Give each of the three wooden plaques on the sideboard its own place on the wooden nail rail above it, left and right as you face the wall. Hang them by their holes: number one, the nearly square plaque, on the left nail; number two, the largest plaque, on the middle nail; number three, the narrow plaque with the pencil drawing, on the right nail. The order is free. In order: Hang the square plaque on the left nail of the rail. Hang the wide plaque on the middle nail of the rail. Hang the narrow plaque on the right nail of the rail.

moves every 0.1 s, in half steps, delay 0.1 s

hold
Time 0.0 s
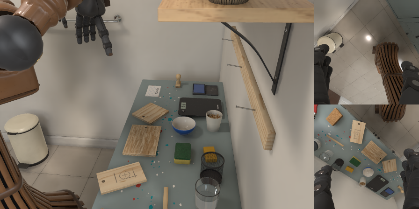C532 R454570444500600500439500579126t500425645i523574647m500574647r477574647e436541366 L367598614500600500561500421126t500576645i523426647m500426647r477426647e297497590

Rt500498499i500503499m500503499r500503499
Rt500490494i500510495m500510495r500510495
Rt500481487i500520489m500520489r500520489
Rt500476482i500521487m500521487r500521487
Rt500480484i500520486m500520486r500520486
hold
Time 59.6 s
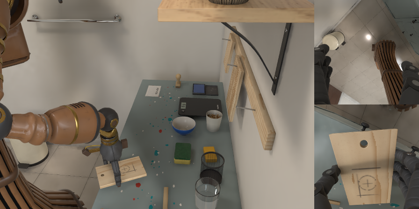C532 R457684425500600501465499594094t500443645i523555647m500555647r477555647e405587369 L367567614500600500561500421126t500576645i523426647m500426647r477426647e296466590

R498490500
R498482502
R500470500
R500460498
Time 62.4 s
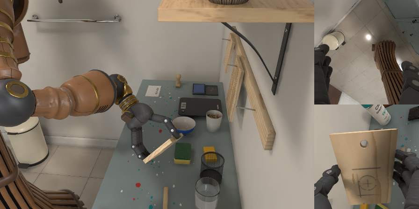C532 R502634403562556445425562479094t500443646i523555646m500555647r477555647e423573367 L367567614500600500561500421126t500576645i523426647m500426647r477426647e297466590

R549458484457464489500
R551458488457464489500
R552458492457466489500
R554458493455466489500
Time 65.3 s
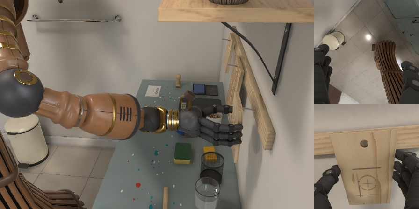C532 R550610397599495487487500401094t500443646i523555646m500555647r477555647e429568367 L367567614500600500561500421126t500576645i523426647m500426647r477426647e297466590

R521502497502500512500
R523502498502500514500t500526500m500489501r500488500
R521504497502500514500
R514504498
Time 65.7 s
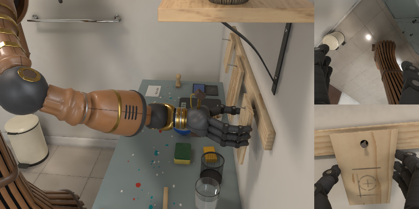C532 R556611396599505487487500401094t500443646i523555646m500555647r477555646e432566368 L367567614500600500561500421126t500576645i523426647m500426647r477426647e297466590

R508502499499500504500
hold
R500500500500500500500
hold
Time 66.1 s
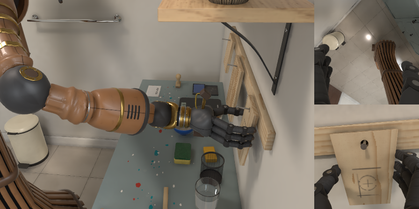C532 R557612396599507487487500401094t500444646i523555646m500556647r477555646e432567369 L367567614500600500561500421126t500576645i523426647m500426647r477426647e297466590

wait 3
Rt500513501i500493500m500494500r500494500
Rt500501500i500500501m500500501r500500501
Rt500498500i500501500m500502500r500501500
Rt500497500i500503500m500503500r500503500
Rt500496500i500503500m500503500r500503500
Rt500492500i500507500m500507500r500507500
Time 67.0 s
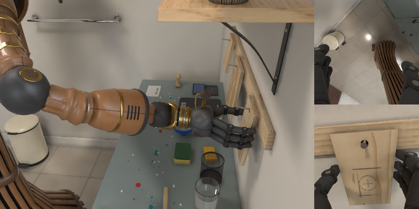C532 R557612396599507487487500401100t500441645i523558646m500558647r477558646e432567369 L367567614500600500561500421126t500576645i523426647m500426647r477426647e297466590

Rt500487499i500512500m500510500r500510500
Rm500509500
Rm500507500r500507500
Rt500497500i500502500
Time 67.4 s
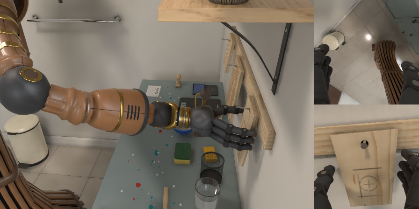C532 R557612396599507487487500401122t500429645i523570646m500569647r477568646e432567369 L367567614500600500561500421126t500576645i523426647m500426647r477426647e297466590

hold
hold
hold
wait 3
R488500498500500498500
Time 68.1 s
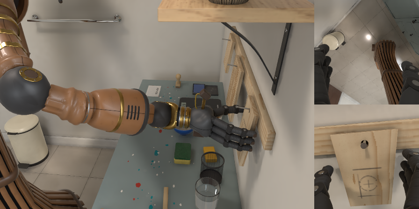C532 R557612396599507487487500401126t500427645i523571646m500571647r477571646e432567369 L367567614500600500561500421126t500576645i523426647m500426647r477426647e297466590

R472498499501500496500
R455496505499500494500
R440496508499500492500
R430496509500500490500
